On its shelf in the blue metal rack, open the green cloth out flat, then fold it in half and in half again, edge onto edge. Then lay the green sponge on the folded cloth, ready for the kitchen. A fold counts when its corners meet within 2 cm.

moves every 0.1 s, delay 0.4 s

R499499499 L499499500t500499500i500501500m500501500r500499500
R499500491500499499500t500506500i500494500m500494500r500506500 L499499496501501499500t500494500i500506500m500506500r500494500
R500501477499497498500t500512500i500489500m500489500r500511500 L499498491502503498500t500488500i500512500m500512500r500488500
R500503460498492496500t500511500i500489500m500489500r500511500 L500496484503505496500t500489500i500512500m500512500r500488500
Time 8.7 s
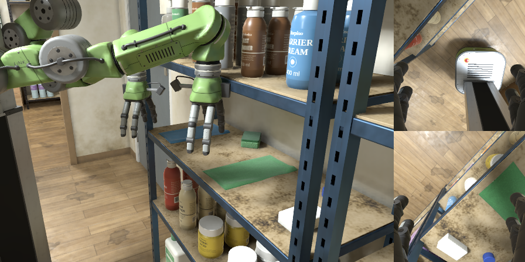C520 R506572433500600500530500595126t518426647i518574647m482574647r482426647e430524428 L454587497500600500470500405126t518574647i518426647m482426647r482574647e384550519

R500504445497486494500t500509499i500489499m500489499r500510499 L502494478504505494500t500491500i500511500m500511500r500489500
R497505438495479492500t500506500i500489500m500489500r500511500 L504492475505505491500t500494500i500511500m500511500r500489500
R494505438492473491500t500505500i500489500m500489500r500511500 L506489474506504488500t500495500i500511500m500511500r500489500
R492503445489469491500t500505500i500488500m500488500r500512500 L507487475505502487500t500495500i500511500m500511500r500489500
R491500454487467492500t500507500i500489500m500489500r500511500 L508485477503500487500t500493500i500504500m500504500r500496500
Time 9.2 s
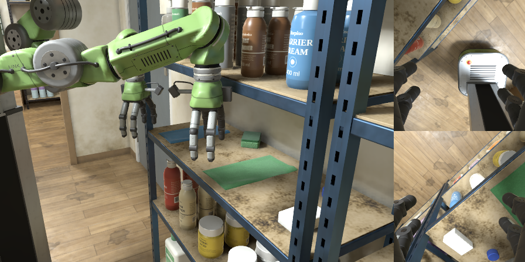C520 R507573418506600498519501598106t518439647i518561647m482561647r482439647e428527421 L455585491505600504464506407105t518561647i518440647m482440647r482560647e386551519

R490498464485467493500t500508500i500489500m500489500r500511500 L509484480502499486500t500492500i500504500m500504500r500496500
R490496472484466494500t500508500i500488500m500488500r500512500 L510483482501498486500t500492500i500503500m500503500r500497500
R490493479482465495500t500509500i500488500m500488500r500512500e475512499 L511482483500496486500t500496500i500513499m500513499r500487499
R490491485480464495500t500509500i500488500m500488500r500512500e473509502 L512480485499495485500t500502500i500502500m500502500r500498500
R490489492479464496500t500509500i500488500m500488500r500512500e473509505 L512478487498494485500t500501500i500501500m500501500r500499500
